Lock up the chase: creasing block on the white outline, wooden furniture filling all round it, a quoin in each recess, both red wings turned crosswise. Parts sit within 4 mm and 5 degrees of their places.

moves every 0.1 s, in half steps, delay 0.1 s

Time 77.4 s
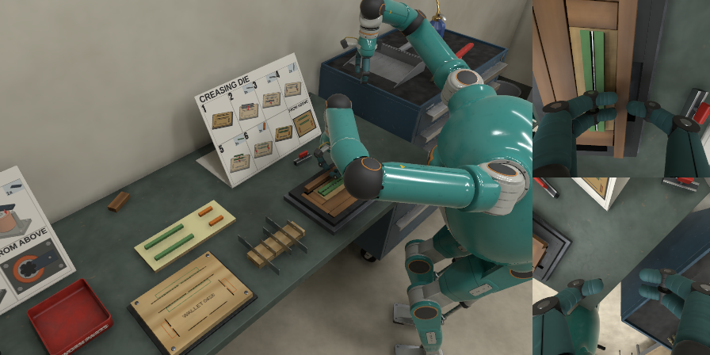C541 R580677582500600500505500600044t500469630i512530631m488530631e628650629 L549717507500600500432500573011t500515630i512487631m488487631e555658432

L500510504
L500508498
L501504492
L499502494496500498500
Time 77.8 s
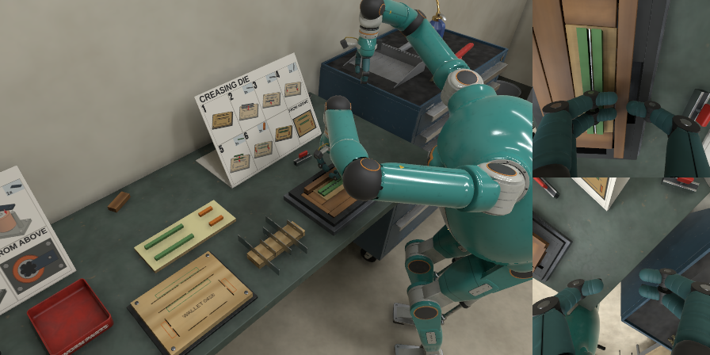C541 R580677582500600500505500600044t500469630i512530631m488530631e628650629 L549718507500600500432500573011t500515630i512487631m488487631e555659432

L498504498493502493500
L500506502489502489500
L500508504487500488500
L500506502491500493500
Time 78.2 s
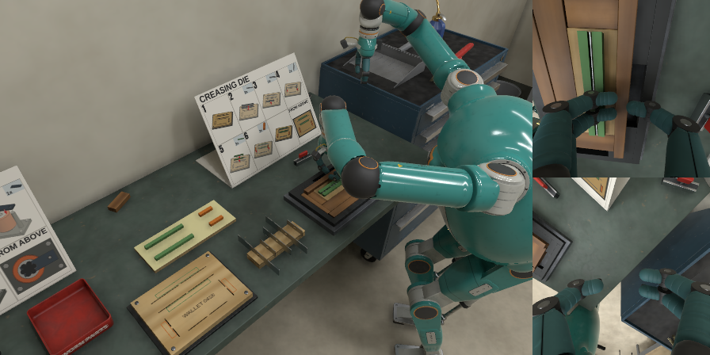C541 R580677582500600500505500600044t500469630i512530631m488530631e628650629 L549720507507600494432509573011t500515630i512487631m488487631e554659435

hold
L500500500
hold
Lt500495497i500504498m500505497
Lt500498499i500502499m500502499
L500498500t500501500i500499500m500499500
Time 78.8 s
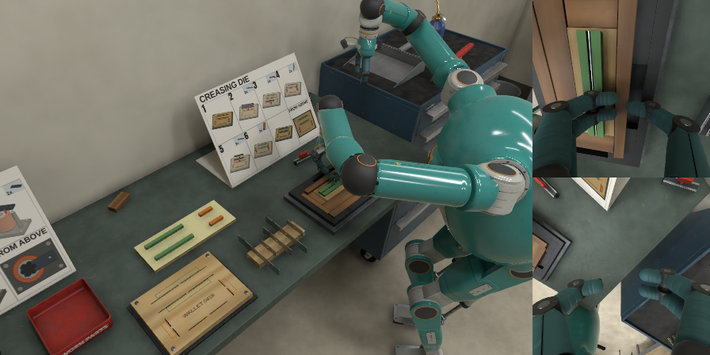C541 R580677582500600500505500600044t500469630i512530631m488530631e628650629 L549720507508599491433512573011t500515630i512487631m488487631e554660438

L500494500t500502500i500498500m500498500
L498488502t500504500i500496500m500496500
L493472511504500502500i500496500m500496500
L482456528507502505500
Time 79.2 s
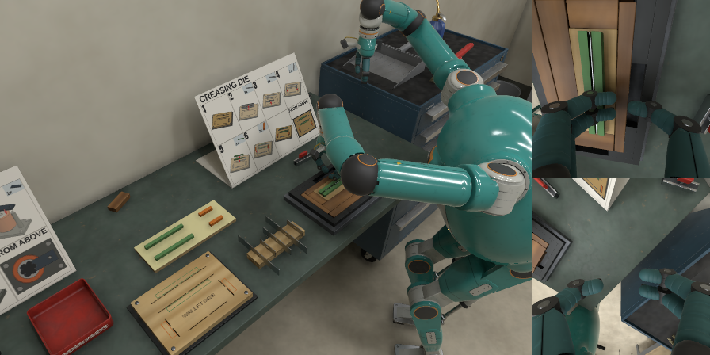C541 R580677582500600500505500600044t500469630i512530631m488530631e628650629 L549719507508599491433512573015t500517630i512485631m488486631e554659438

L463460558507506507500
L445478588507508507500
L440492599509508507500
L440502595509510509500t500499500
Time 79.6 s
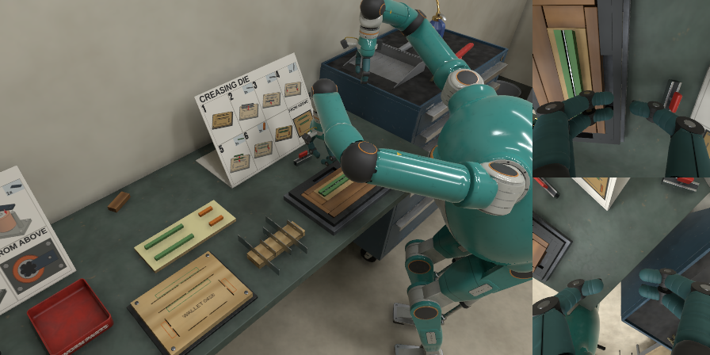C541 R580677582500600500505500600044t500469630i512530631m488530631e628650629 L540711522504600497435505576019t500519630i512483631m488483631e555657454

L453522571
L468540544502504504500
L481540522
L493528507
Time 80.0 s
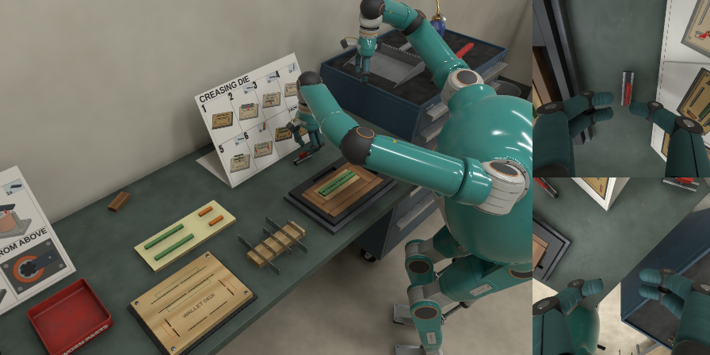C541 R580677582500600500505500600044t500469630i512530631m488530631e628650629 L531717536500600500439501579018t500518630i512483631m488483631e558662467

L498514500
hold
hold
hold
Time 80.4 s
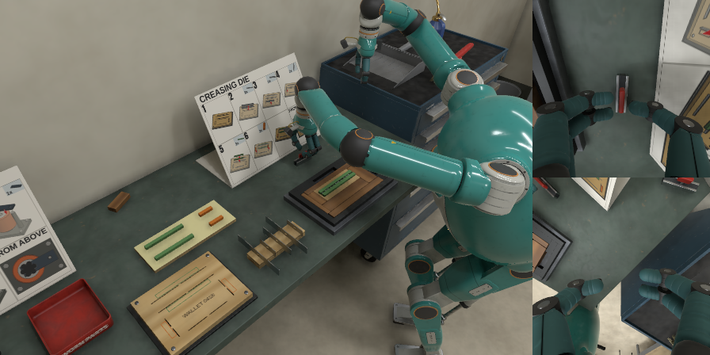C541 R580677582500600500505500600044t500469630i512530631m488530631e628650629 L530719536500600500439500579018t500518630i512483631m488483631e558663466

L502506500500498500500
L502514500
L502520500
L502520500
L500516500
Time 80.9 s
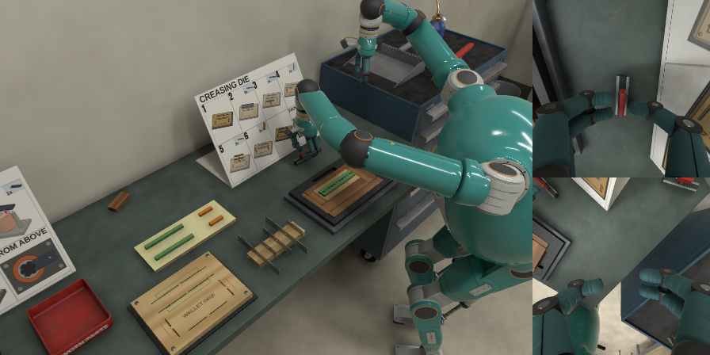C541 R580677582500600500505500600044t500469630i512530631m488530631e628650629 L530722536500600500438500579018t500518630i512483631m488483631e557664466

L500510500
L500506500
hold
hold
